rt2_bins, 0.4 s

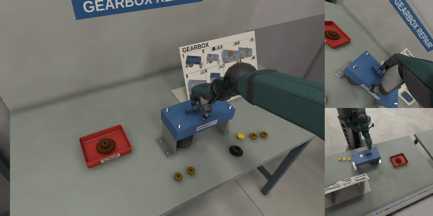R 486 -344 202, -3 -5 -100, 81 -58 0, 24, tips 15 20 124, 15 74 126, 7 43 74. Base. Camera 369 170 699, 32 -65 -69, -88 -47 3

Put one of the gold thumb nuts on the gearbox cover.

0 108 185 84 134 123 133 190 128 128 128 128 128 128 128 128 128 128 128 128
